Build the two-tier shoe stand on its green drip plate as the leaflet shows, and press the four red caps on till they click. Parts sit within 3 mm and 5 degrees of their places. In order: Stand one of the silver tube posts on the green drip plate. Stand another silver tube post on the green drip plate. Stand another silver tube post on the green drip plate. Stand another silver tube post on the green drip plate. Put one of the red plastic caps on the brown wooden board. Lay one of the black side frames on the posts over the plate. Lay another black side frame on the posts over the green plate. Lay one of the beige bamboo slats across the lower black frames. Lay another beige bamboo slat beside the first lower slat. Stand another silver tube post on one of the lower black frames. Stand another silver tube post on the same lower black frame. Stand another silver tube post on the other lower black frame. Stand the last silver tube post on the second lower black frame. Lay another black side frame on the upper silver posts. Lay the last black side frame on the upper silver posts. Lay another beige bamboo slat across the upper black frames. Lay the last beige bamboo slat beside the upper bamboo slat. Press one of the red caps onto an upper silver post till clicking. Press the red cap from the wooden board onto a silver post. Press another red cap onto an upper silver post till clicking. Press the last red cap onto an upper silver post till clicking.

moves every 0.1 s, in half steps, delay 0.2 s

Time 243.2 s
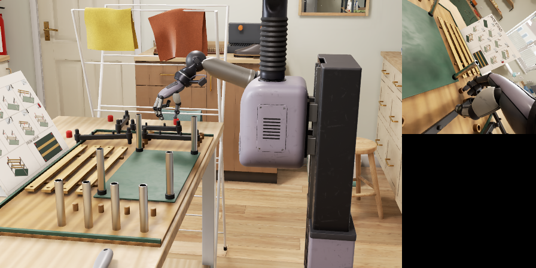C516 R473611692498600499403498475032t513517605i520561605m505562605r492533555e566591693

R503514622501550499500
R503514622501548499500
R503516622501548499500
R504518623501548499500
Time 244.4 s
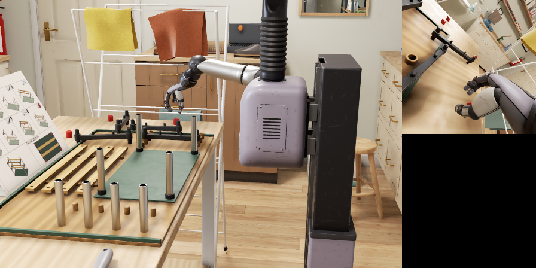C516 R476621758499600499420500560032t513517605i520561605m505562605r492533555e550580697

R499532561504526502500
R499524528504512502500
hold
hold
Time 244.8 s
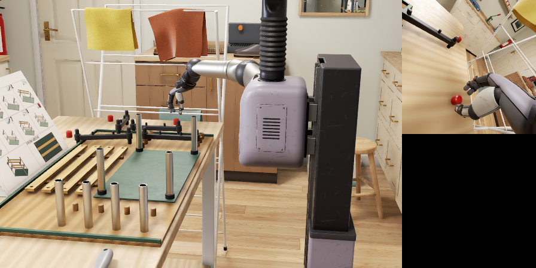C516 R476627773499600500434500575032t513517605i520561605m505562605r492533555e537577696

hold
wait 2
R500498497
hold
hold
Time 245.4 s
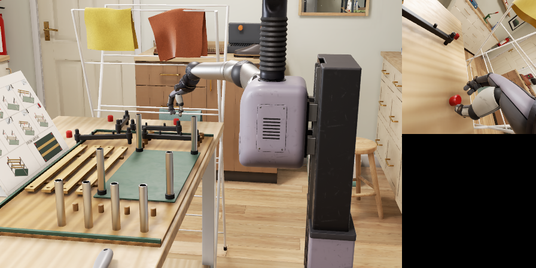C516 R476628774499600501435499576032t513517605i520561605m505562605r492533555e536577696

hold
hold
hold
R500496494
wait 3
R500498497
hold
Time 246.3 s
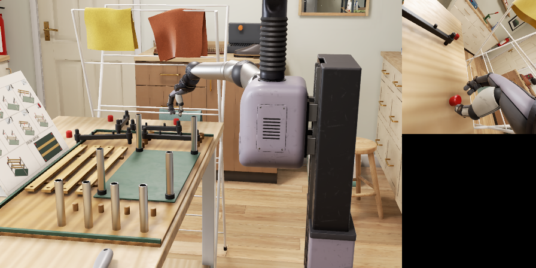C516 R476628774499600501435499576032t513517605i520561605m505562605r492533555e536577696

R500500497
R499514499499500499500
R500528500
R499538501
R499538499
R500526497
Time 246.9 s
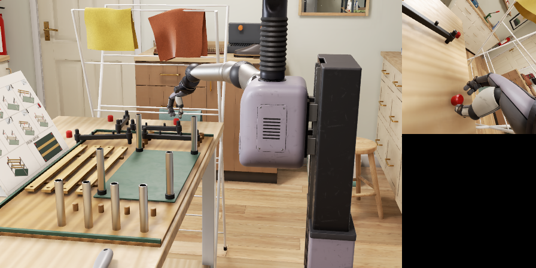C516 R476631774500600500435500576032t513517605i520561605m505562605r492533555e535578696

hold
hold
hold
Rt500505500i500496500m500495500
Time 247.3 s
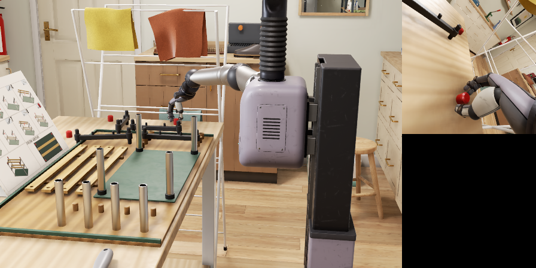C516 R476636774500600500435500576032t513517605i520561605m505562605r492533555e533579696

Rt500506500i500495500
Rm500494500
Rt500505500i500495500m500494500
Rt500504500i500495500m500494500
Rt500504500i500495500m500494500
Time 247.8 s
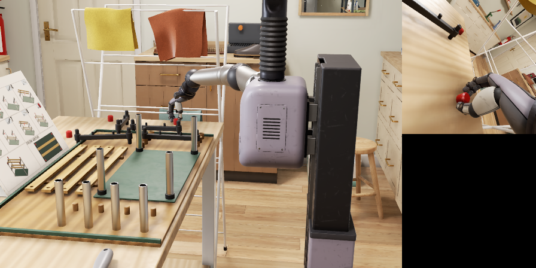C516 R476636774500600500435500576021t513522605i520557605m505556606r492533555e533579696

R500494497t500499500i500495500m500499499
R502476496t500502499i499498500m500498499
R502456490t501510497i499498499m500495498r500500499
R504442466499500499500t501517495i499496498m500492497r500500497
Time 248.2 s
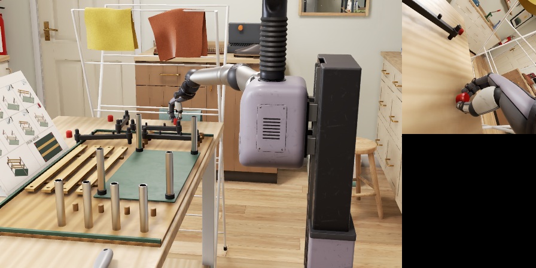C516 R476635774500600500435500576017t513522605i521551606m505552606r492533555e533579696

R506440435t501517495i499494498
R507446404497500497500t501515496m500492497r500500497
R508454387500500497500t501516495i498492497m500491496
R509458379500500497500t501518494i498491497m500490496r500500498
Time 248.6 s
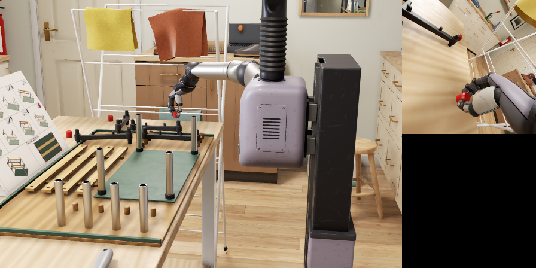C516 R477626766501600499435501576014t513526604i520552605m505552606r492534552e546578697

R509462379500500497500t501519493i498490497m499489495r500500498
R510462377499500496500r500500498
R510464377r500500498
R509466379497500494500r500501498
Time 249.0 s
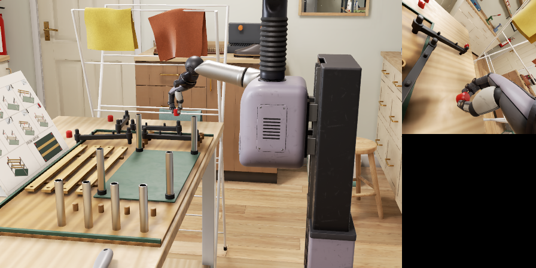C516 R478619746502600499435502576013t513526604i520552605m505552606r492534550e559587695

R508472387
R507492413
R504512442497500497500
R503518470r500501499
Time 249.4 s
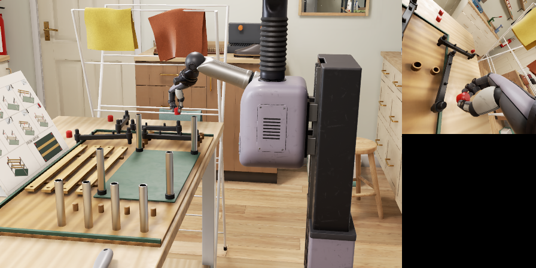C516 R479614727504600499435503576013t513526604i520552605m504552606r492534548e564591694

Rt500513496i499493497m501492496
hold
Rm500492497r499501499
hold
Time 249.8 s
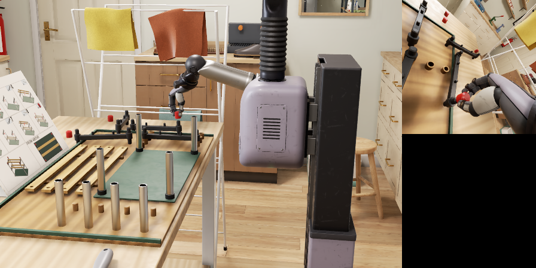C516 R480617724505600498435504576014t513526604i520552605m505552605r492535547e565592693

hold
hold
hold
hold
R499500499
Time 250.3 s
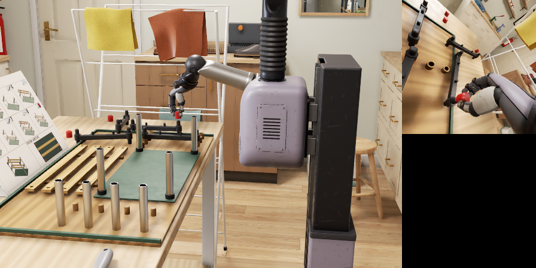C516 R480617724505600498435505576013t512526604i520551605m505552606r491536546e565592693

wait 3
R499504499506500500500
R499508496510500502500
R499514496
R502518496
R501522499
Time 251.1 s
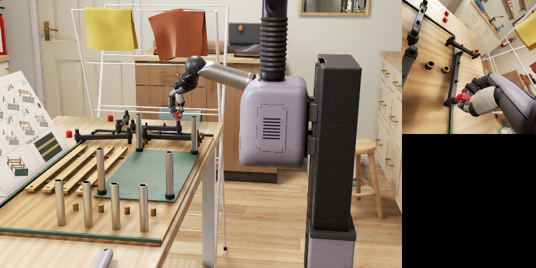C516 R480618724504600501435502576013t512526604i520551605m505552606r491536546e565592693

R500522497
R500520497
R500516497
R501512499
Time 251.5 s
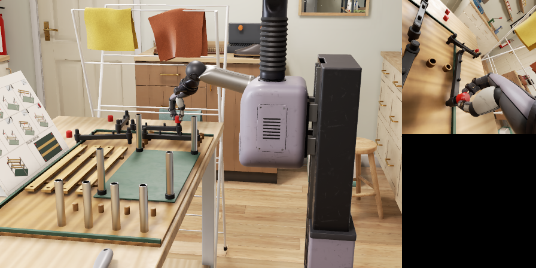C516 R480621724504600502435501576013t512526604i520551605m505552606r491536546e566593692

hold
R500504497
Rt502516495m500491496
Rt502518494i498492497m500490495
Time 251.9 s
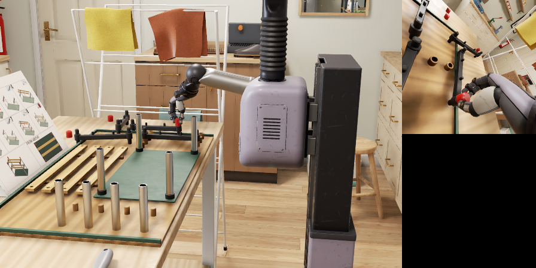C516 R480623724504600502435501576013t512526604i520551605m505552606r491536546e567593692

Rt502519493i498491497m500489495
hold
hold
hold
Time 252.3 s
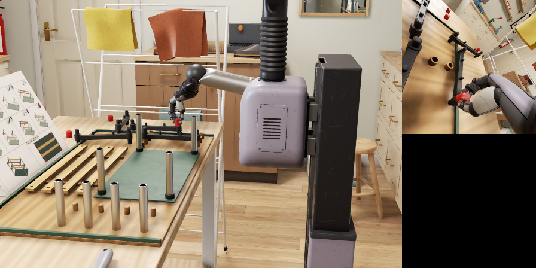C516 R480623724504600502435501576013t513526604i520551605m505552606r491536546e567594692

R500482500
R497462497
R483442491t501516495i499492498m500491496
R467438479t501513496i499494498m500492497
R437454463
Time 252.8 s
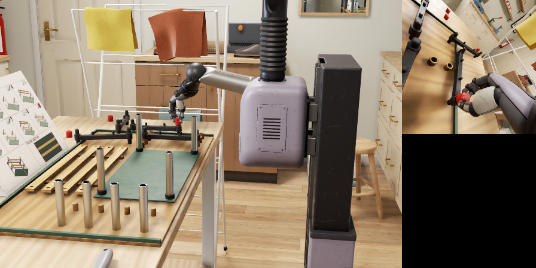C516 R480621724504600502435501576013t513526604i520552605m505552606r491536546e566593692

R412474451
R395492441
R391500437
R390500435t501515495i498492498m499491496
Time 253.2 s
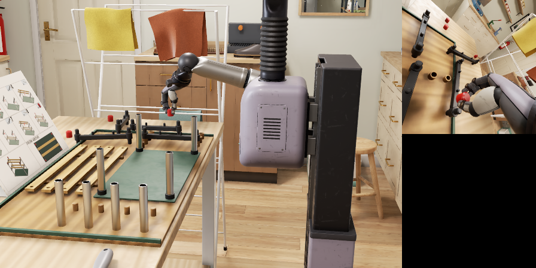C516 R471613719504600502435501576013t513526604i520552605m505552606r491536546e558586695

R393500435t502517494i498491497m499490495
R394500437t502519494i498490497m500489495
R402504443e405458481
R427514456e427476482
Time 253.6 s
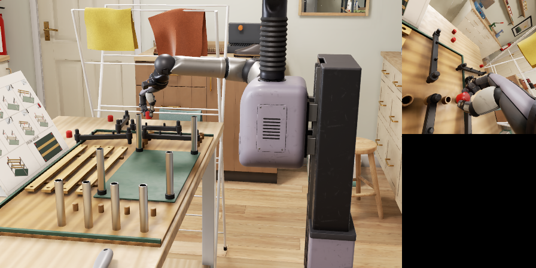C516 R453613709505600502435501576013t513526604i520552605m504552606r491536546e542574697

R455524471
R479522486
Rt501513496i499494498m499492497
hold
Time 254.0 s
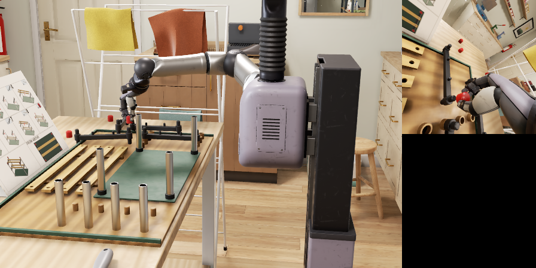C516 R439616701505600502435501576013t513526604i520552605m505552606r491536546e528568694

hold
hold
hold
hold
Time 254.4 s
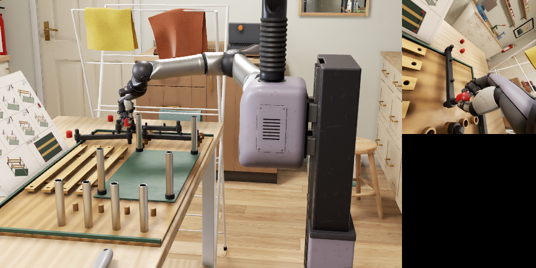C516 R438617701504600502435501576013t513526604i521552605m504551606r491536546e527568693

hold
R503500497500500503500
R504504499501500504500
R504506499
R504506499
R501508499
R501512499
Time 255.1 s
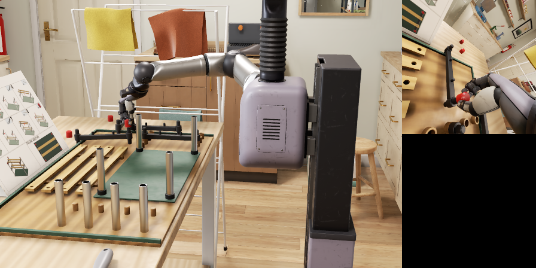C516 R439618701502600503435500576013t513526604i521552605m504551606r491536546e528568694

R501516499
R503518497
R502518496
R502516496
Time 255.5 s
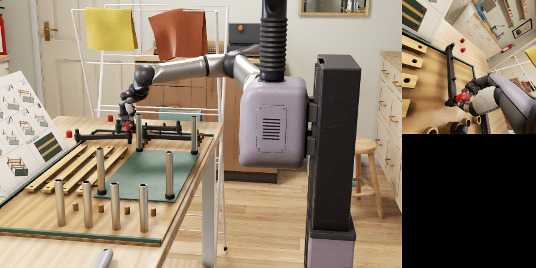C516 R439621701502600503435500576013t513526604i521552605m504551606r491536546e528569694

R500512497
R501508499
hold
hold
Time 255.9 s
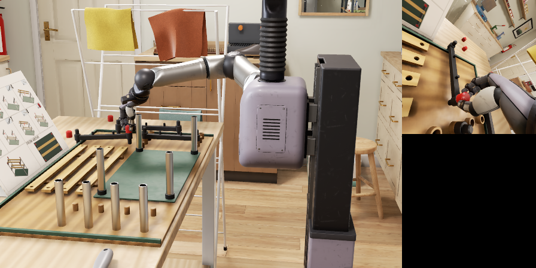C516 R439623701502600503435500576013t513526604i521552605m504551606r491536546e528570694

Ri498493498
hold
Rt501515495i498492497m500491496
Rt501517494i498491496
Rt501519493i498490496m500490495
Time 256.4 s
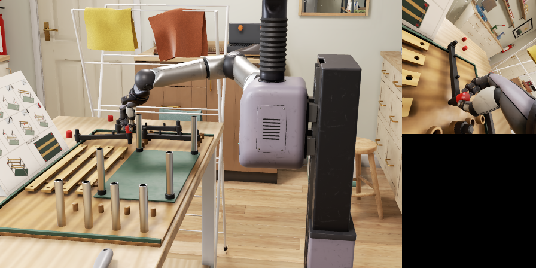C516 R439623701502600503435499576013t513526604i520552605m504551606r491536546e528570694

hold
hold
R500478497
R501458501
R498442518501506501500t501515495i498491497m500491496
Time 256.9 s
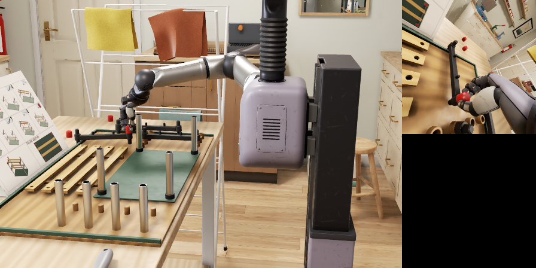C516 R439623701502600503435500576013t513526604i520552605m504552606r491536546e528570694

R498446542503516503500t500512496i499493498m501492497
R495480569503526506500
R494518589504534507500
R496554588504534507500t501513496
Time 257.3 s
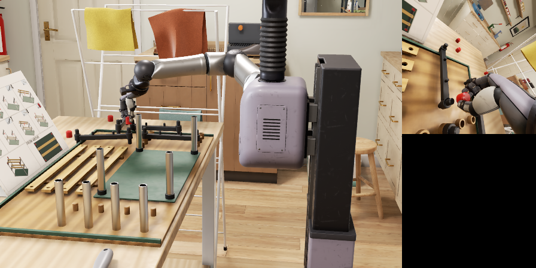C516 R439615705502600503439499579013t513526604i520552605m505552606r491536546e528568694

R497572573503528506500t501515496
R497572544501518504500t502517495i498492497m499491496
R499566520t502519494i498491497m499490496e486524499
R500550503t502516495i498492497m499491496
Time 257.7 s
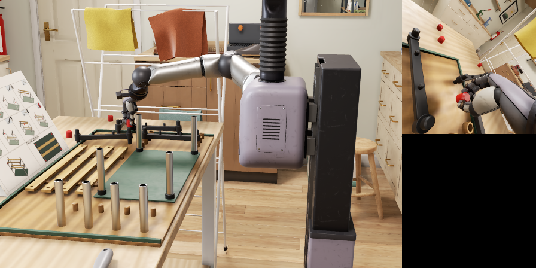C516 R438624719499600504454496589013t512525604i521551605m506552606r491536546e525569693

R501536499t501513496i498493498m500492497
R501520499
hold
hold
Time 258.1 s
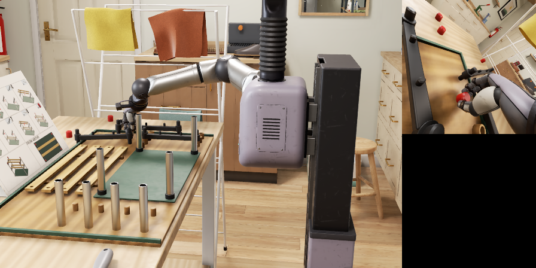C516 R438633721498600504457495590013t512526604i520552605m505552606r491536546e523572693

hold
Rt501507498i499496499m500496498
R500498497t500499500i500499500m500499500
R500496497t500499500i500502500m500502500
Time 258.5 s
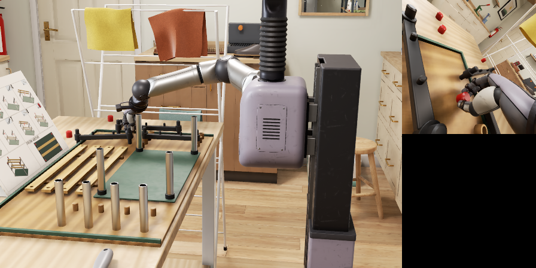C516 R438633721498600505457495590013t512526604i520552605m505552606r491536546e523572693

R500492497t500498500i500503500m500503500
R500474497t500497500i500504500m500504500
R497454494500502500500t500493500i500508500m500509500r500499502
R482438481500512500500i500506500m500507499r500499504
R466436469500524500500t500497500m500504499r500500505
